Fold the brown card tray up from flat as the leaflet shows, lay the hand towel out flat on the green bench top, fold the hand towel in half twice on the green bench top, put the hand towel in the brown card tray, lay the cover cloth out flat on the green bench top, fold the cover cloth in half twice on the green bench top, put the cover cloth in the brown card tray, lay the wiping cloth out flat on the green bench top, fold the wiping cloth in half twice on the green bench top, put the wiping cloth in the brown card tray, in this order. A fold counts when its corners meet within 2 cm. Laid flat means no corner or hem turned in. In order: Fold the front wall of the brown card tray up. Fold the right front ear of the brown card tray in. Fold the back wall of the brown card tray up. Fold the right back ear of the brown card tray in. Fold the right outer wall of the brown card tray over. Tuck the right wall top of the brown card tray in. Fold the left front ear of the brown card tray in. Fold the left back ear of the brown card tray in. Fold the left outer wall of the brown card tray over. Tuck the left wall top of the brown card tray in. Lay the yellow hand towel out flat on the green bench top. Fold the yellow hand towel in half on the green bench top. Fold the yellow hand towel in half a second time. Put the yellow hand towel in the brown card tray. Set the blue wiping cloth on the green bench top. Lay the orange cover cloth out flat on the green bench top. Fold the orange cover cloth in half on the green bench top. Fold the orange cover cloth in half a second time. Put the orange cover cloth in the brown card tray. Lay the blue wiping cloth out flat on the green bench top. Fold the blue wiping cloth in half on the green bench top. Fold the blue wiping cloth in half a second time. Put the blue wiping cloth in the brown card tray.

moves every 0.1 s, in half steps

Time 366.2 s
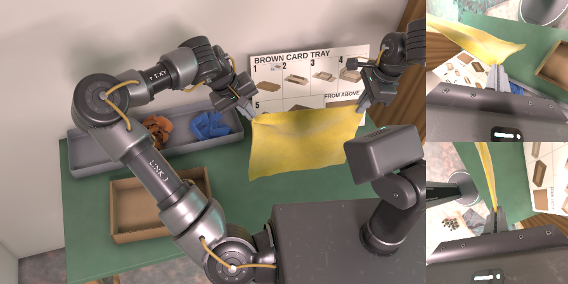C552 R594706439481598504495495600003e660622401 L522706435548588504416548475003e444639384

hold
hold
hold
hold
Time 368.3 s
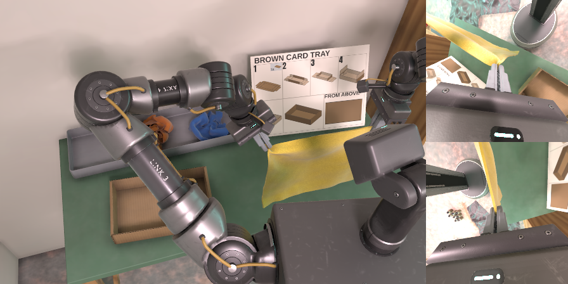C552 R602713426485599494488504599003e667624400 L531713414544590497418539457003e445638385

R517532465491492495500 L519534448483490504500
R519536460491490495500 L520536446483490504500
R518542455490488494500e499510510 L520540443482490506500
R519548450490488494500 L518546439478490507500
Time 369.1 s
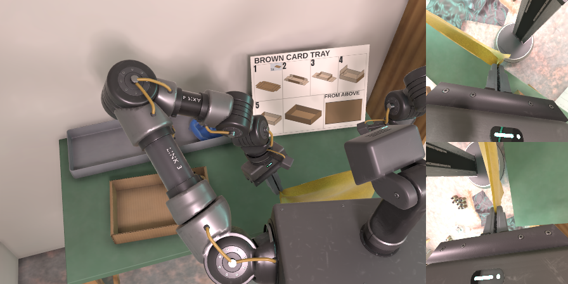C552 R609736410495598481474517595003e665633408 L539736393538590479422519441003e455644399

R500590506e494576556 L500592500
R498596509 L497598500502500501500
R495600512 L497600503504498501500
R495602515e489600549 L498600506506498502500e517578539
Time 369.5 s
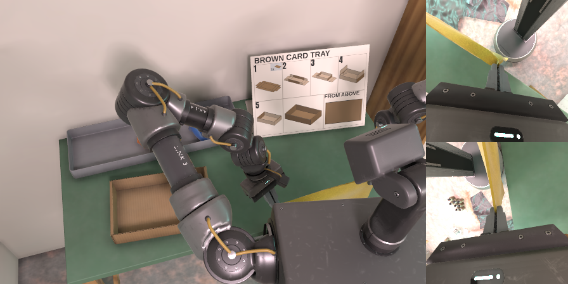C552 R608756412495598480474518595003e663649419 L539756393537591481422519440003e458660408

R493596523 L495594515
R491592535500500500500 L492592527504500501500
R487582552 L486584546504498501500
R482572564 L479574561506498502500
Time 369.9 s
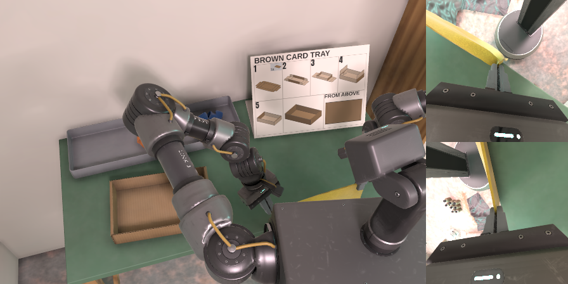C552 R606774420495598480474518595003e659667427 L537774400537592483422520441003e459675413

R481560571 L477560573507498501500e489554498
R481550574e478558516 L480548578507498501500
R481540576504500501500 L481538579509498502500
R480534578504500501500 L482532582507498504500
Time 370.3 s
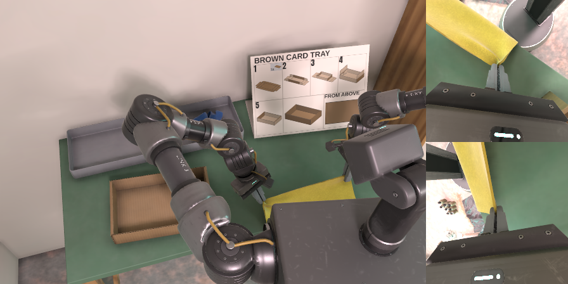C552 R603784433495598480474518595003e654678430 L533783414536592487422522441003e457684413

R477524581506500502500 L482524582507498504500
R477522578506500502500 L479522579506498502500
R478518574 L478520574507500501500
R481516568506500500500 L479518569507498501500
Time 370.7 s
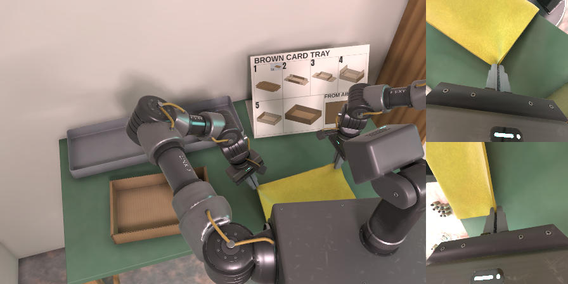C552 R598789450493598484474514596003e645683432 L528789432535593492422524442003e459686414

R482512564507500501500 L483514565506498502500
R483512559e469530502 L486514559506498502500
R484512555506500502500 L487512555506500502500e516506509
R487512552504500501500 L487512552506500502500
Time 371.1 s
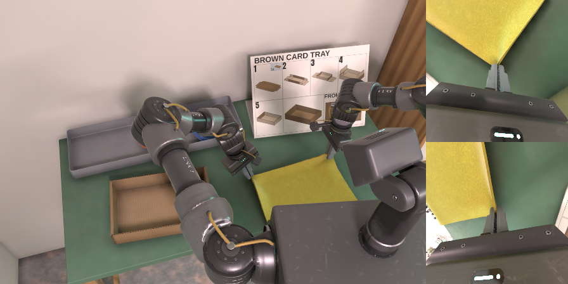C552 R595791461493599487474511596003e638688433 L526791442534594495422525442003e462689415

R486506549507500501500 L488504550
R487512542 L487512542504498501500
R489506540504500501500 L487504542
R490506539504500501500e471526496 L489506540504498501500e521496510
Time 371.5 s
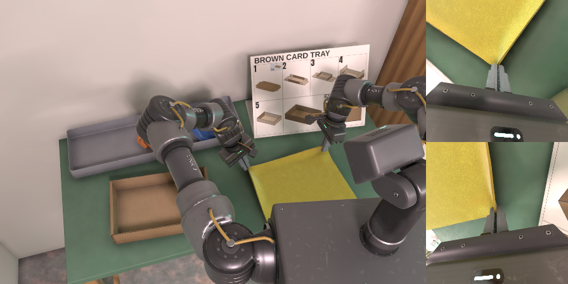C552 R592793470492599490474508596003e629691432 L523793452533594498422526443003e465689417

R493504536504500501500 L490504539
R492504533504500501500 L494502537504500501500e522490511
R492504530504500501500 L492502533504500501500
R491502529506500500500 L491502529504498501500e520494507
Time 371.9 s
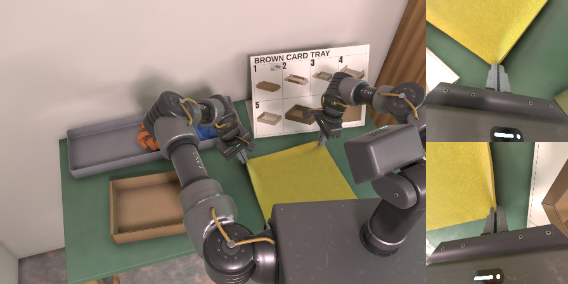C552 R591794478491599492475505597003e623696432 L521794460532595501422527443003e469688419

R494500519e484514497 L493502518
R496500507503498500500 L498500509
hold
hold
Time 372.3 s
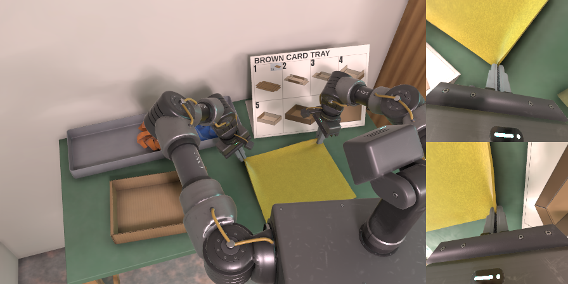C552 R590794480491599494474504596003e621697431 L520794462532595502423527443003e470688419

hold
hold
hold
R499502502 L499502504
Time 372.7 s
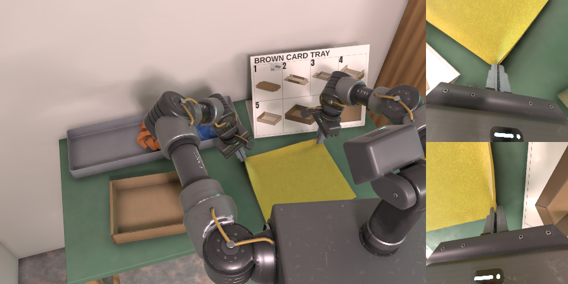C552 R590794480491599494474504596003e621697431 L520794462532595502423527443003e470688419

R500502503 L496502510502498501500
R500502503 L497502513502496501500
R500502503 L495502515502496501500
L497502513503496500500
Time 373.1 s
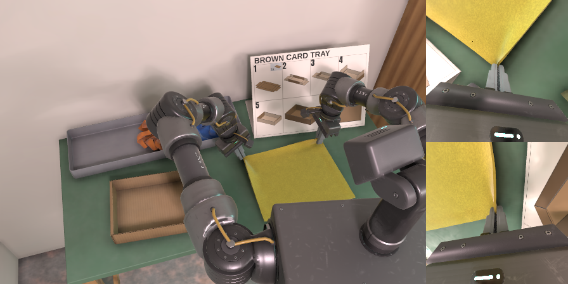C552 R590794480491599494474504596003e620698431 L520794465531595503424527441003e471689420

R500502503500500500519 L496502510503496500519
L496500507
hold
hold
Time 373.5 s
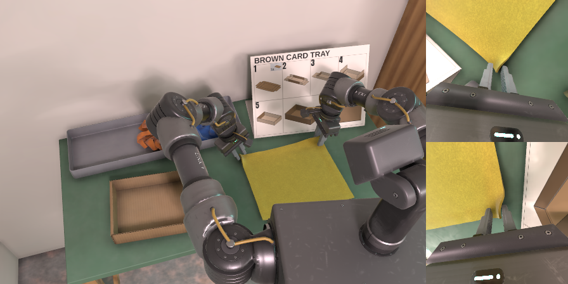C552 R589795480491599494474504596022e619699431 L519794466532595505425528441019e471689419

hold
hold
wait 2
R499490502502500501505 L500490500500498503500
R500480503504500501503 L499480502499496504504
